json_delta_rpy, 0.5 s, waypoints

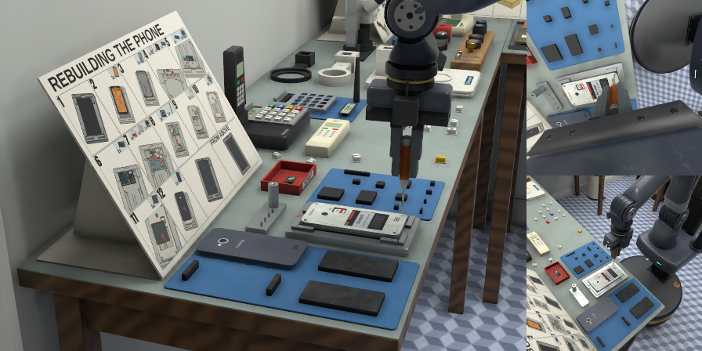R 428 2 98, 0 0 -100, -100 -6 0, 13. Base. Camera 254 1055 537, 32 -86 -39, -94 -34 -2

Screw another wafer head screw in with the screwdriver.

{"arm": {"position": {"x": 0.6, "y": 12.7, "z": 2.0}, "rotation": {"roll": -0.1, "pitch": 0.2, "yaw": 60.8}, "grip": 0.00}, "base": {"forward": 0.0, "left": -0.2, "turn_left": 0.0}}
